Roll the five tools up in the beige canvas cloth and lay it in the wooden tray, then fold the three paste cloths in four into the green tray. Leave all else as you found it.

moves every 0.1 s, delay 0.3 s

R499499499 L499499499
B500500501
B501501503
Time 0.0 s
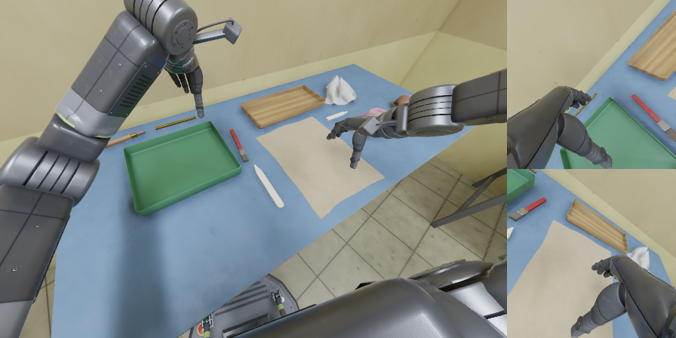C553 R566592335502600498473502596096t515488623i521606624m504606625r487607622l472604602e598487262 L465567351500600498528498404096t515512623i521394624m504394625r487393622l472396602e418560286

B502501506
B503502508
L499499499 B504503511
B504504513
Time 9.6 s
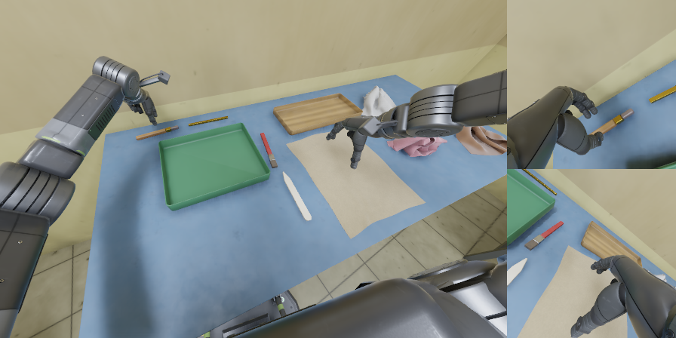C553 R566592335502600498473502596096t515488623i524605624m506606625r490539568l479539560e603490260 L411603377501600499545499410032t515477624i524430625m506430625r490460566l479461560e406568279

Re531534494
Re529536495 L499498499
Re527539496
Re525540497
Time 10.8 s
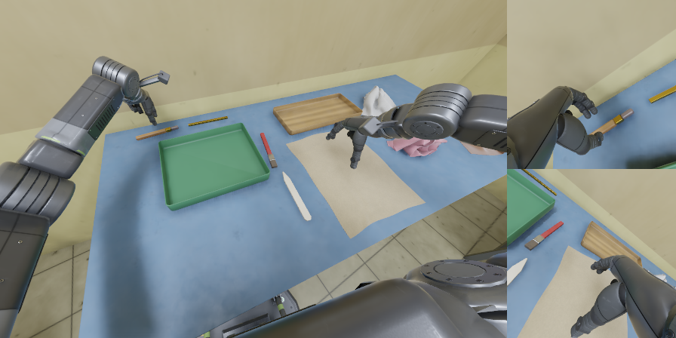C553 R566592335501600498473502596096t515488623i524605624m506606625r490540567l479539560e630531256 L411603377500600499545499410032t515477624i524430625m506430625r490460566l479461560e405568279

R467497520t500511500i500489500m500488500e482586551 L499505501
R464496521502499500500t500513500i500489500m500488500 L499505500500499499500
R463496520501499500500t500514500i500489500m500488500 L499506500
R463496520t500512500i500488500m500488500 L499505500
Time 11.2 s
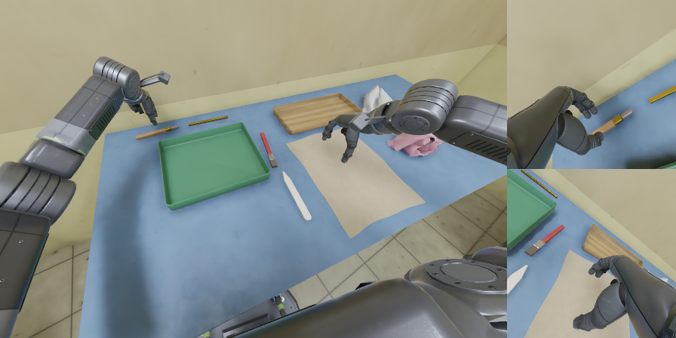C553 R559591340501600499472501596075t515501624i524589626m506593625r490540567l479539560e628556270 L411604378501600499545499410032t515477624i524430625m506430625r490460566l479461560e406568280

R463496521501499500500t500511500i500488500m500488500 L500504500
R464497521502499500500t500510500i500494500m500488500 L500504499
R464498521502499500500t500509500i500495500m500495500 L500505499
R463498521502499500500t500503500m501495500 L500505499
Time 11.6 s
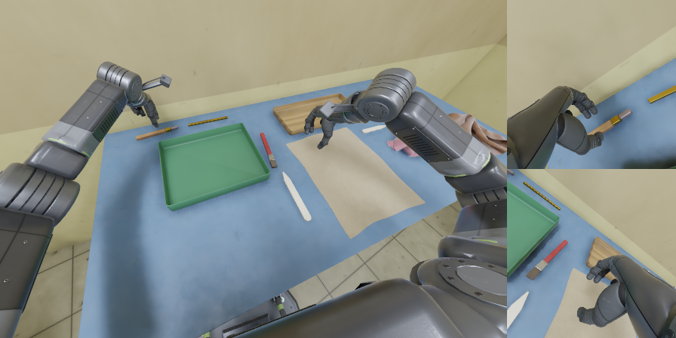C553 R545590349501600500471501596045t515516624i524575626m506578625r490540567l479539560e613575288 L411607378501600499545498411032t515477624i524430625m506430625r490460566l479461560e407569279

R462498521t500503500 L500506499
R463498521502499500500t500502499i500497499m500497499r500500499 L499506500
R464498521t501510498i499494499m500495499r500500497l500500498 L499505499
R465498521502499500500t500502500i500499500m500499500r500500499l501500500 L500504499
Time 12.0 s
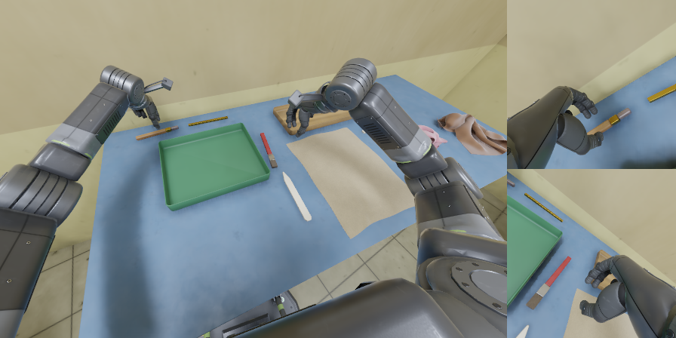C553 R532590356501600501470499595030t515524624i524569626m506570625r490540567l479539560e602579297 L412609378501600499545498411032t515477624i524430625m506430625r490460566l479461560e407570279

R465499521502499501500t500499501i500502501m500501501r500500501 L501504499
R466501522502499501500i500503500l500500501 L500505500
R467504522502499501500 L500505499
R468506523 L500505499
